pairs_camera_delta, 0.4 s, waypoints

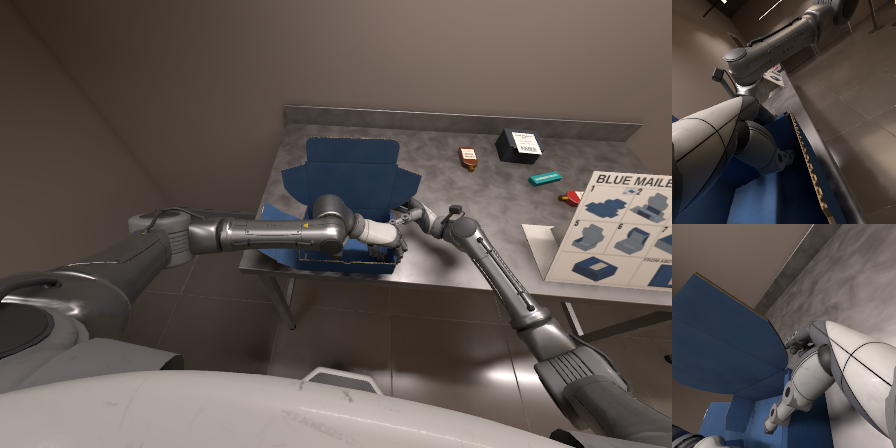R 141 -39 774, -99 3 10, 6 -61 79, 104, tips 8 -13 132, 25 112 135, 7 112 136, -11 113 131. L 150 96 732, 31 60 74, -95 16 27, 7, tips 17 -41 132, 25 -64 136, 6 -65 136, -11 -66 131. Base. Camera 678, 0 -58 -81

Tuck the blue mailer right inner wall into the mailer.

R: position x=+1 y=+7 z=+6 rotation rx=+2.3 ry=-0.4 rz=+0.0 grip=-12 thumb thumb_x=+1 thumb_y=+9 thumb_z=+2 index index_x=+0 index_y=+1 index_z=+0 middle middle_x=+0 middle_y=+0 middle_z=+0 ring ring_x=+0 ring_y=-1 ring_z=+1 | L: position x=-1 y=+0 z=+2 rotation rx=-0.2 ry=-0.1 rz=+0.1 grip=-7 thumb thumb_x=+0 thumb_y=-2 thumb_z=+0 index index_x=+0 index_y=+2 index_z=-1 middle middle_x=+0 middle_y=+1 middle_z=+0 ring ring_x=+0 ring_y=+1 ring_z=+0
